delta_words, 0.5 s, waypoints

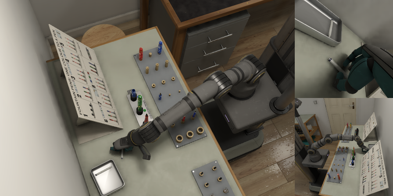R -63 1295 377, 0 100 1, -100 0 -2, 10, tips 15 23 90, 14 55 92, 6 37 62. Base. Camera 2148, 3 90 43, 100 -3 0

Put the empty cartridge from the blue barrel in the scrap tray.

R right 1 down 7 open 1t500500500i500500499m500500500 B500500500
